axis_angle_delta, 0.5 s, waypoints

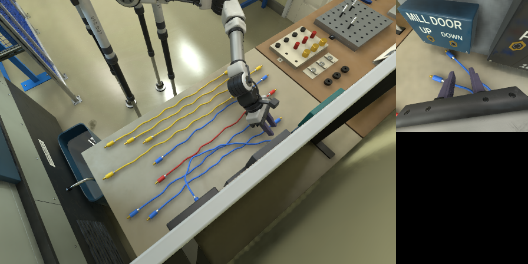R 936 166 57, 66 30 -69, 49 -86 11, 32. Base. Camera 1066 -259 769, -35 24 -90, 58 82 -1

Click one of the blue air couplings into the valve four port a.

position: 3.5 4.7 -2.8; rotation: 0.75 -0.50 0.44 17.3; gripper: 3.6
base: 0.0 0.0 0.0
